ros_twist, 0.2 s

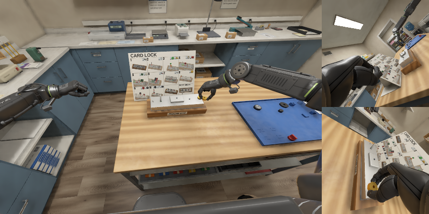R 549 -280 137, 0 0 -100, 54 84 0, 19, tips 13 24 105, 19 55 105, 6 56 105, -8 36 47, -18 35 43. L 597 320 170, 29 -62 -73, -24 69 -68, 0, tips 29 -54 85, 17 -35 54, 4 -34 54, -8 -32 49, -19 -32 46. Base. Head -5 48. Camera 133 -7 552, 66 -6 -74, -9 -100 0

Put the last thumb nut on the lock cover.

right_twist: {linear: {x: 0.026, y: 0.197, z: 0.017}, angular: {x: -0.02, y: 0.02, z: 0.55}}
right_gripper: {position: 0.004}
right_thumb: {thumb_x: 0.000, thumb_y: 0.000, thumb_z: 0.000}
right_index: {index_x: 0.000, index_y: 0.000, index_z: 0.000}
right_middle: {middle_x: 0.000, middle_y: 0.000, middle_z: 0.000}
right_ring: {ring_x: 0.000, ring_y: 0.000, ring_z: 0.000}
right_little: {little_x: 0.000, little_y: 0.000, little_z: 0.000}
left_twist: {linear: {x: 0.001, y: 0.002, z: -0.001}, angular: {x: 0.00, y: 0.00, z: 0.00}}
left_gripper: {position: 0.000}
left_thumb: {thumb_x: 0.000, thumb_y: 0.000, thumb_z: 0.000}
left_index: {index_x: 0.000, index_y: 0.000, index_z: 0.000}
left_middle: {middle_x: 0.000, middle_y: 0.000, middle_z: 0.000}
left_ring: {ring_x: 0.000, ring_y: 0.000, ring_z: 0.000}
left_little: {little_x: 0.000, little_y: 0.000, little_z: 0.000}
cmd_vel: {linear: {x: 0.000, y: 0.000}, angular: {z: 0.00}}
head: {pan: 0.00, tilt: 0.00}
